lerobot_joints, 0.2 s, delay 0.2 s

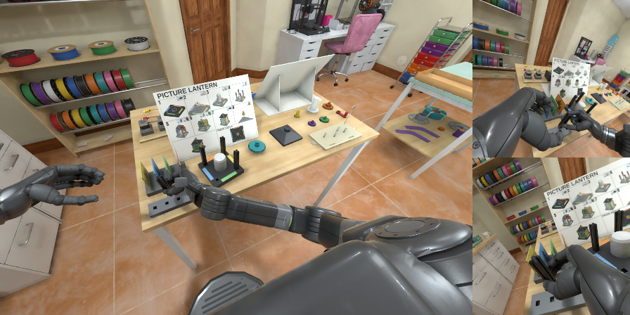R joints 23 20 -56 115 -10 -56 112, 442 62 966, 32 79 -53, 93 -36 3, 11, tips 14 33 125, 24 58 126, 6 60 125, -10 41 58, -21 40 53. L joints 13 66 -9 122 95 -47 43, 401 196 1111, -7 -82 -57, -100 9 0, 50, tips 15 -14 124, 21 -79 126, 4 -79 125, -12 -80 122, -28 -82 109. Torso joints 376. Base. Head -23 48. Camera 64 -28 1467, 62 -26 -75, -38 -92 0
{"right_j1.pos": 23.3, "right_j2.pos": 20.4, "right_j3.pos": -56.4, "right_j4.pos": 114.8, "right_j5.pos": -9.9, "right_j6.pos": -56.0, "right_j7.pos": 112.3, "right_grip.pos": 12, "right_thumb_x.pos": 14.2, "right_thumb_y.pos": 33.0, "right_thumb_z.pos": 124.6, "right_index_x.pos": 23.5, "right_index_y.pos": 58.4, "right_index_z.pos": 125.9, "right_middle_x.pos": 6.5, "right_middle_y.pos": 59.9, "right_middle_z.pos": 124.8, "right_ring_x.pos": -9.5, "right_ring_y.pos": 40.7, "right_ring_z.pos": 58.1, "right_little_x.pos": -21.2, "right_little_y.pos": 40.4, "right_little_z.pos": 52.7, "left_j1.pos": 13.2, "left_j2.pos": 65.7, "left_j3.pos": -8.6, "left_j4.pos": 122.2, "left_j5.pos": 94.8, "left_j6.pos": -47.5, "left_j7.pos": 43.0, "left_grip.pos": 52, "left_thumb_x.pos": 15.0, "left_thumb_y.pos": -14.5, "left_thumb_z.pos": 124.3, "left_index_x.pos": 21.0, "left_index_y.pos": -79.3, "left_index_z.pos": 125.6, "left_middle_x.pos": 4.1, "left_middle_y.pos": -79.5, "left_middle_z.pos": 125.4, "left_ring_x.pos": -12.4, "left_ring_y.pos": -80.2, "left_ring_z.pos": 121.6, "left_little_x.pos": -27.6, "left_little_y.pos": -82.3, "left_little_z.pos": 108.9, "t1.pos": 376.3, "forward.pos": 0.0, "left.pos": 0.0, "turn_left.pos": 0.0, "pan.pos": -22.5, "tilt.pos": 48.1}

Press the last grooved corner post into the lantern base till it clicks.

{"right_j1.pos": 14.4, "right_j2.pos": 16.6, "right_j3.pos": -51.5, "right_j4.pos": 119.2, "right_j5.pos": -29.2, "right_j6.pos": -71.5, "right_j7.pos": 121.3, "right_grip.pos": 0, "right_thumb_x.pos": 17.1, "right_thumb_y.pos": 48.0, "right_thumb_z.pos": 120.5, "right_index_x.pos": 22.0, "right_index_y.pos": 49.8, "right_index_z.pos": 123.0, "right_middle_x.pos": 6.1, "right_middle_y.pos": 54.9, "right_middle_z.pos": 122.6, "right_ring_x.pos": -10.5, "right_ring_y.pos": 42.2, "right_ring_z.pos": 56.2, "right_little_x.pos": -21.1, "right_little_y.pos": 41.0, "right_little_z.pos": 51.8, "left_j1.pos": 13.2, "left_j2.pos": 65.7, "left_j3.pos": -8.6, "left_j4.pos": 122.2, "left_j5.pos": 94.8, "left_j6.pos": -47.5, "left_j7.pos": 43.0, "left_grip.pos": 52, "left_thumb_x.pos": 15.2, "left_thumb_y.pos": -14.4, "left_thumb_z.pos": 124.3, "left_index_x.pos": 21.0, "left_index_y.pos": -78.9, "left_index_z.pos": 125.6, "left_middle_x.pos": 4.1, "left_middle_y.pos": -79.9, "left_middle_z.pos": 125.4, "left_ring_x.pos": -12.4, "left_ring_y.pos": -80.1, "left_ring_z.pos": 121.6, "left_little_x.pos": -27.6, "left_little_y.pos": -82.9, "left_little_z.pos": 109.0, "t1.pos": 376.2, "forward.pos": 0.1, "left.pos": 0.0, "turn_left.pos": 0.0, "pan.pos": -22.5, "tilt.pos": 48.1}
